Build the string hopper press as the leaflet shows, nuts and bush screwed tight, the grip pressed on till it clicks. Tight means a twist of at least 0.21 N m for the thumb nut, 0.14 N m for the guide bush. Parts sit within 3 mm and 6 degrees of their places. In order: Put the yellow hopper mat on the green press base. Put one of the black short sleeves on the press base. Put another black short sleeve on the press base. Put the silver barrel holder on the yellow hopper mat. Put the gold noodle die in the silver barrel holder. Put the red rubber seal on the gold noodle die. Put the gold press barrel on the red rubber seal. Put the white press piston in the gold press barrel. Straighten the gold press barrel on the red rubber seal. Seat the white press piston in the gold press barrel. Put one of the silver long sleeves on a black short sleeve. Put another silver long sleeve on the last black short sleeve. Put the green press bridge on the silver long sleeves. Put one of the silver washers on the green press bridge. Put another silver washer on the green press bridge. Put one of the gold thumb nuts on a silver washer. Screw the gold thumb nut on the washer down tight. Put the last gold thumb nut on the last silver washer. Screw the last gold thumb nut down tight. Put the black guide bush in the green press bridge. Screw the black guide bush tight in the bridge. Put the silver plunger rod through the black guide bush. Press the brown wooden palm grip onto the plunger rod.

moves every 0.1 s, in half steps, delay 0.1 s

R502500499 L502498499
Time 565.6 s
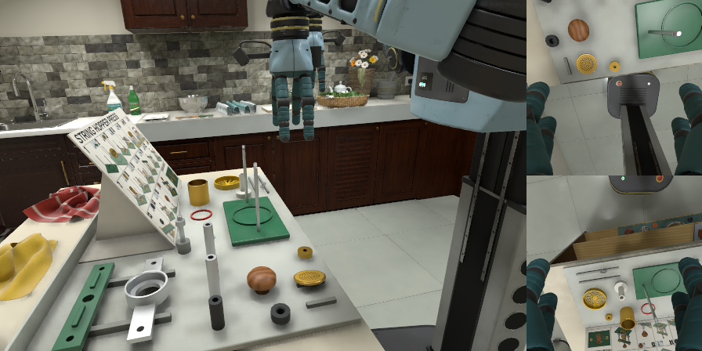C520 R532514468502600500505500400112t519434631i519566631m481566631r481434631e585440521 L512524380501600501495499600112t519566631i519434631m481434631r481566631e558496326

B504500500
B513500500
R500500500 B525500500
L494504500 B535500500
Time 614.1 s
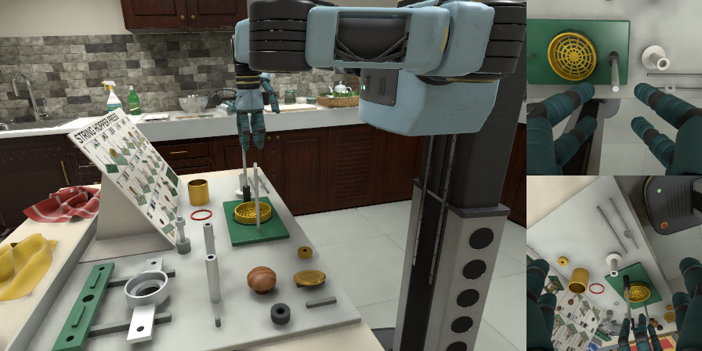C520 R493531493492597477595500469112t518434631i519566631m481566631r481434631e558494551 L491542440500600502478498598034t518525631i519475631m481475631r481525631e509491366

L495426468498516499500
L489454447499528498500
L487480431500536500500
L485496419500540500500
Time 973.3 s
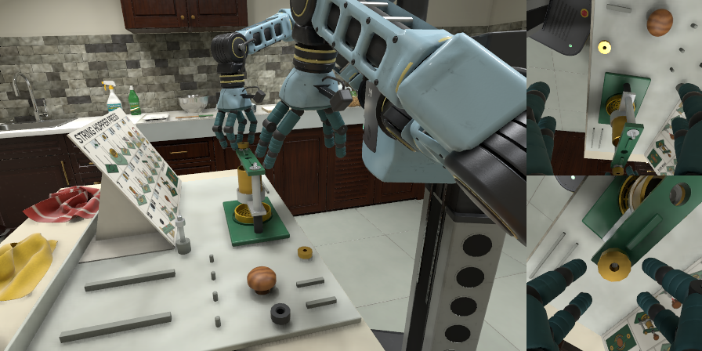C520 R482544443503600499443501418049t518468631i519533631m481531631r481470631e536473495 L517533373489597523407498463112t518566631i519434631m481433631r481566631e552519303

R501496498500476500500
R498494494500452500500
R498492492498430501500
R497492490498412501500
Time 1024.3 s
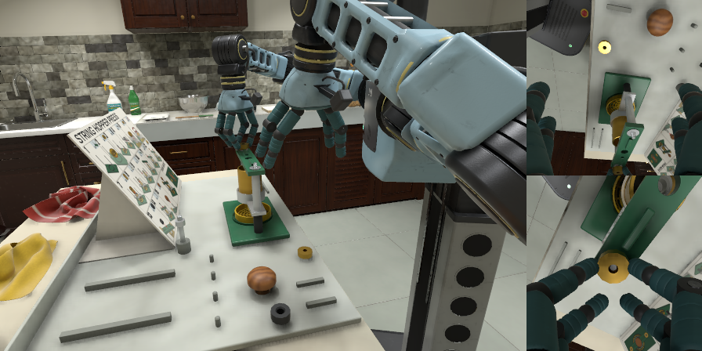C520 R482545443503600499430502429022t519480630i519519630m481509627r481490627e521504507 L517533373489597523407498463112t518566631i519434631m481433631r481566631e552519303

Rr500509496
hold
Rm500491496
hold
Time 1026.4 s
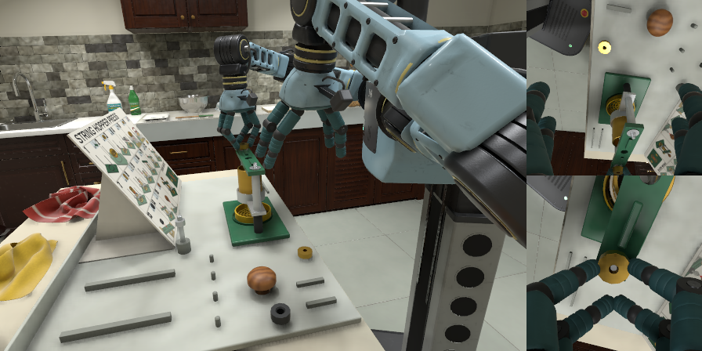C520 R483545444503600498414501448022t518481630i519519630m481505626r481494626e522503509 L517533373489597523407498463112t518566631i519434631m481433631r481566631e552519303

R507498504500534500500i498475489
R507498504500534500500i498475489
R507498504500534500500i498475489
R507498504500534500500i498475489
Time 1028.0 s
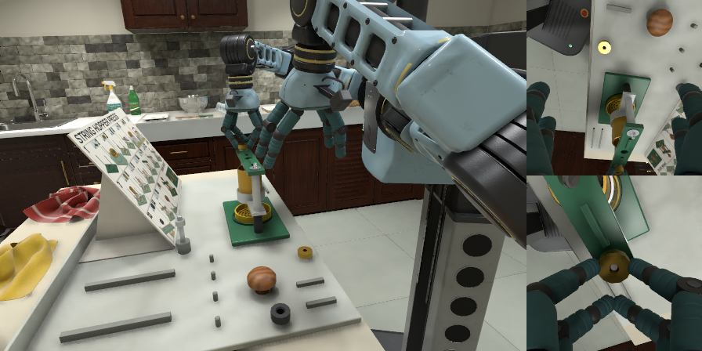C520 R487545445501600498403502526022t519481630i519519630m481505626r481494626e524500511 L517533373489597523407498463112t518566631i519434631m481433631r481566631e552519303

R509498502500534500500i498475489
R508498500500534500500i498475489e504488499
R510498499500536500500i498475489
R508498500500534500500i498475489
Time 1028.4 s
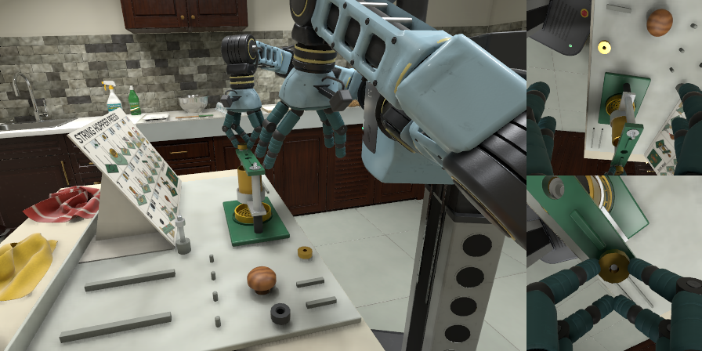C520 R488545445501600498410501544022t519481630i519519630m481505626r481494626e524499511 L516533373489597523407498463112t518566631i519434631m481433631r481566631e552519303

R508498500500528500500i498475489
R506498500500520500500i498475489
R506498500500514500500i498475489
R506498500500512500500i498475489
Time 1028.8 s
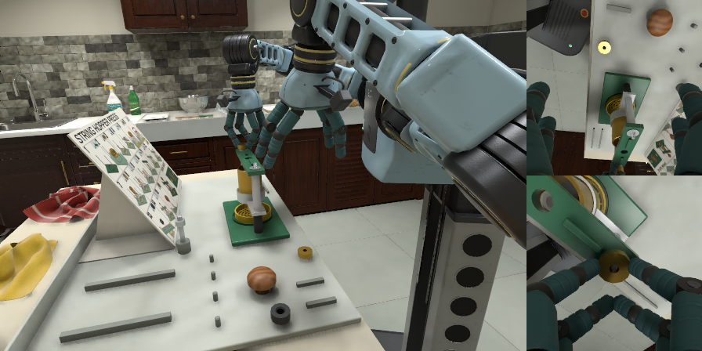C520 R489545444500600498419501559022t518481630i519519630m481505626r481494626e525498511 L516533373489597523407498463112t518566631i519434631m481433631r481566631e552519303

R506498500500512500500i498475488
R506498500500512500500i498475488
R506498500500512500500i498475488
R506498500498512501500i498475488
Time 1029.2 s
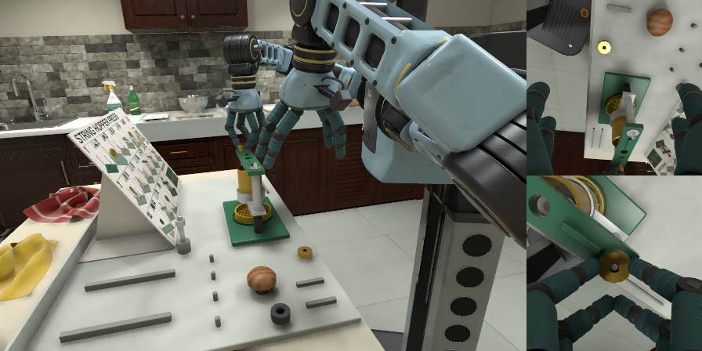C520 R490545444500600499423501564022t518481630i519519630m481505626r481494626e525497511 L516533373489597523407498463112t518566631i519434631m481433631r481566631e552519303

R506498500498512501500i498475488
R504498501500512500500i497474488
R504498499500512500500i497474488
R504498499500512500500i497474488
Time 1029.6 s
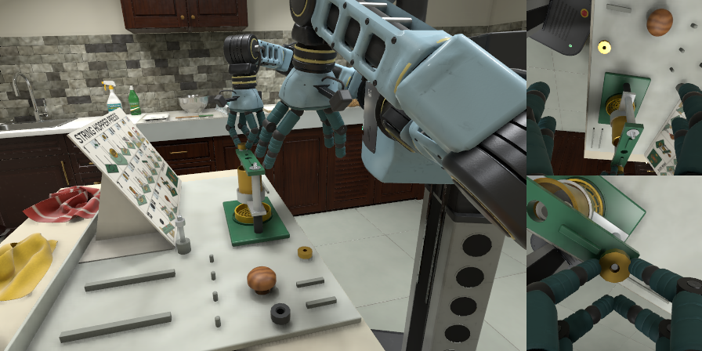C520 R490545444500600498428501569022t518482630i519519630m481505626r481494626e525497511 L516533373489597523407498463112t518566631i519434631m481433631r481566631e552519303

R504498499500512500500i497474488
R506498498500512500500i497474488
R506498498500512500500i497474488
R506498498500512500500i497474488
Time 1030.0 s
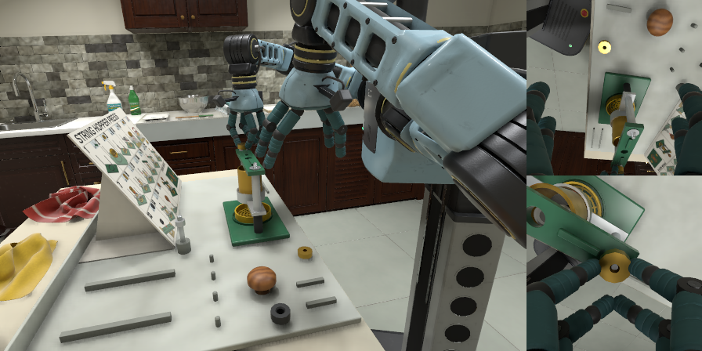C520 R490545444500600499432501574022t518482630i519520630m481505626r481494626e525497510 L517533373489597523407498463112t518566631i519434631m481433631r481566631e552519303

R506498500498512501500i497474488
R506498498498512501500i497474488
R504498501i497474488
R504498501500506500500t501515495i497474488
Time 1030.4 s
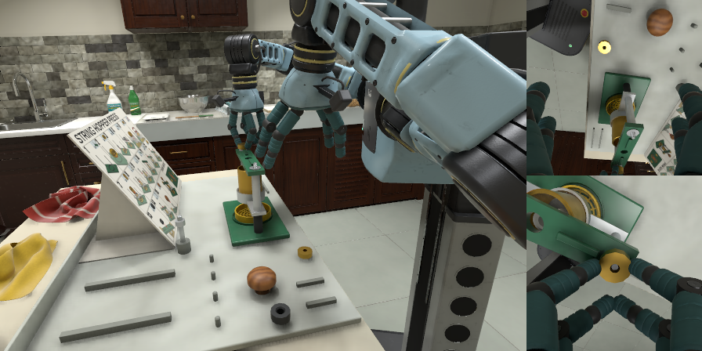C520 R490545443500600498438501578022t518482630i519520631m481505626r481494626e525497510 L516533373489597523407498463112t518566631i519434631m481433631r481566631e552519303

Ri497474488
Ri497474488
R502498501500500500500i497474488
Ri497474488
Ri496474488
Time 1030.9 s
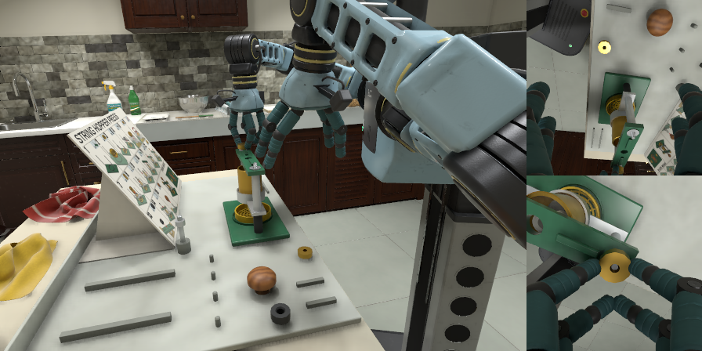C520 R490545443500600498439501579022t518482631i519520630m481505626r481494626e525496510 L516533373489597523407498463112t518566631i519434631m481433631r481566631e552519303

Ri496474488
Ri496474488
Ri496474488
Ri496474488
Ri496474488
Ri496474488
Ri496474488
Ri496474488
Ri496474488
Ri496474488
Ri496474488
Ri496474488
Ri496474488
Ri496474488
Ri496474488
Ri495474488
Ri495474488
Rt501518492i496470484m500488493r500513493
R504500501500506500500t501519492i496468483m500486492r500514492
R504500501500510500500i496468483
R504498501500512500500i495469483
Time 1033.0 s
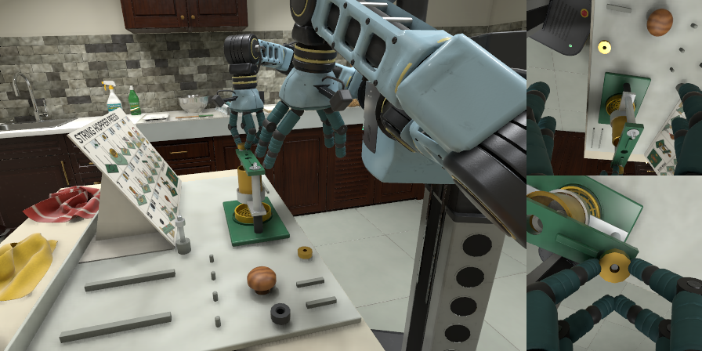C520 R490545443500600498440501580021t518482631i519519630m481505625r481494626e525496510 L517533373489597523407498463112t518566631i519434631m481433631r481566631e552519303

R504498499500512500500i495469483
Ri495469483
Ri495469483
Ri495468483
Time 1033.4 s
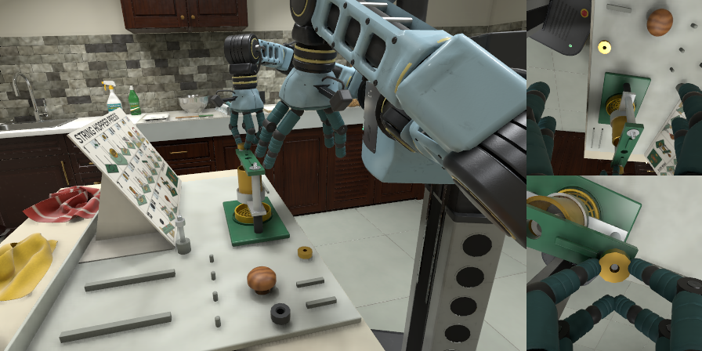C520 R491545443500600499444501583021t519482631i519519630m481505625r481494626e525496510 L517533373489597523407498463112t518566631i519434631m481433631r481566631e552519303

Ri495469483
Ri495469483
Ri495469483
Ri495469483
Ri495469483
Ri495469483
Ri495469483
Ri495469483
Ri495469483
Ri495468483
Ri495468483
Ri495468483
Ri495468483
Ri495468483
Ri495468483
Ri495468483
Ri495468483
Ri495468483
Rt500511496i497481492m500492496r500508496
Rt500501500i500498500m500499500r500501500
Rt500498500i500502500m500502500r500498500
Rt500496500i500504500m500504500r500496500
Rt500492500i500507500m500512502r500489502
Ri500508500m500515503r500486503
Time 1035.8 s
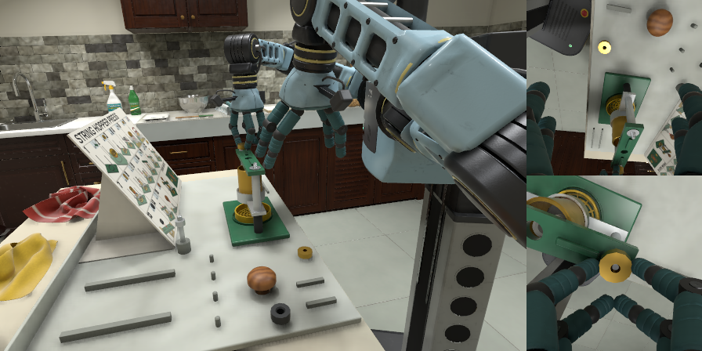C520 R491545443500600499444501583027t518479631i519523631m481507626r481492626e525496510 L517533373489597523407498463112t518566631i519434631m481433631r481566631e552519303

R503500503t500496500i500504500m500514504r500486504
Ri500501500m500511503r500490503
R503500503498494501500i500499500r500493502
R501500504498482501500m500504501
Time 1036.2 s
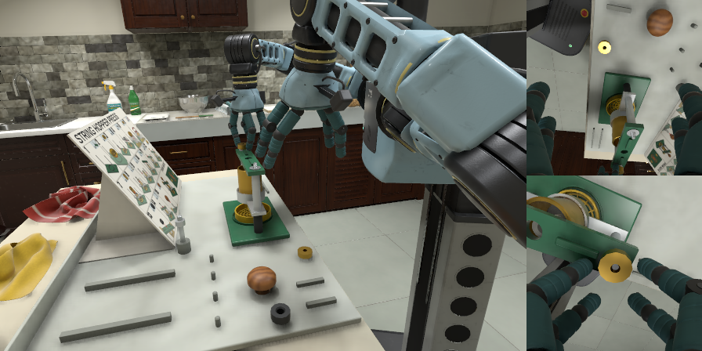C520 R491545443500600498444501583039t518473631i519528631m481522630r481478630e525496510 L517533373489597523407498463112t518566631i519434631m481433631r481566631e552519303

R498498507498464501500
R496498509500446500500
R493498510501432502500m500501500
R492500508498424501500r500499500
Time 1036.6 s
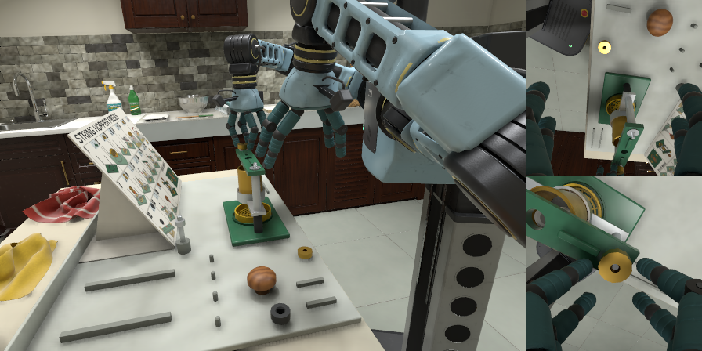C520 R490545444500600498431502572038t518473631i519528631m481526631r481474631e525497511 L517533373489597523407498463112t518566631i519434631m481433631r481566631e552519303

R491500507498422501500
R491500507498422501500
R491500507500424500500
R491500505500432500500
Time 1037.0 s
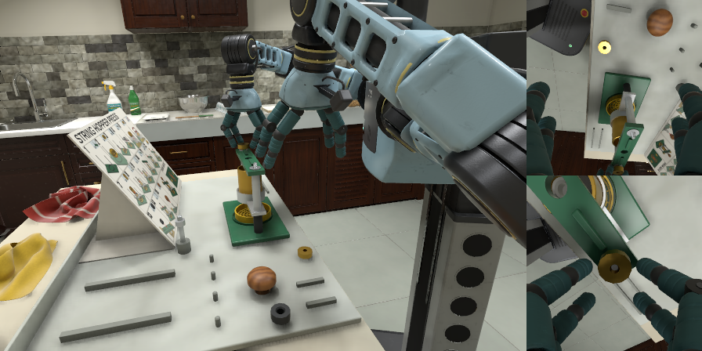C520 R488545445501600497405502530038t518473631i519528631m481527631r481473631e524501511 L517533373489597523407498463112t518566631i519434631m481433631r481566631e552519303

R493498504500444500500
R495498504498458501500
R499498502498472501500
hold
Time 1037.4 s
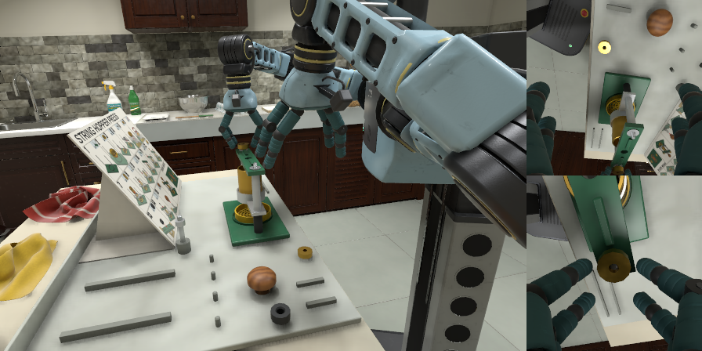C520 R486545445502600497400502498038t518473631i519528631m481527631r481473631e523502510 L517533373489597523407498463112t518566631i519434631m481433631r481566631e552519303

R502500501501494502500
hold
hold
R502498501500500500500
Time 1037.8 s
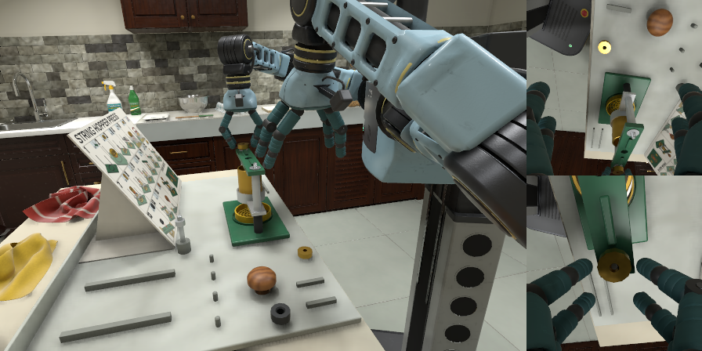C520 R486545445502600498400502493038t518473631i519528631m481527631r481473631e523502510 L517533373489597523407498463112t518566631i519434631m481433631r481566631e552519303

Rt500504500i500496500m500496500r500504500
hold
Rt500504500i500496500m500496500r500504500
Rt500500501i500499500m500500501r500501500
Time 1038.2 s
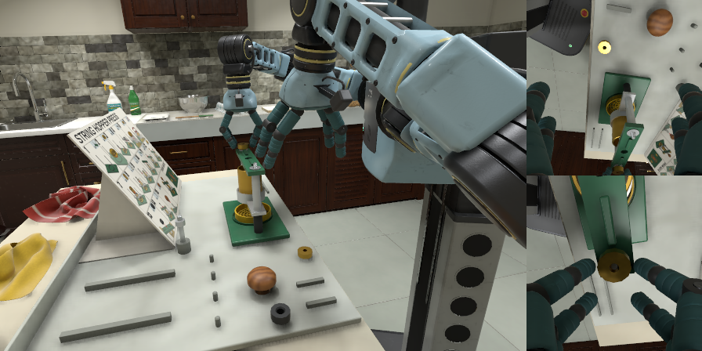C520 R486545445502600498400502493032t518477631i519525631m481524631r481476631e523502510 L517533373489597523407498463112t518566631i519434631m481433631r481566631e552519303

Rt500505499i500491498m500492498r500509498
Rt500502500i500497500m500498500r500502500
Rt500508498i500489497m500489497r500511497
Rt500512496i500483494m500484494r500516494
Rt500513495i500481493m500483493r500517493
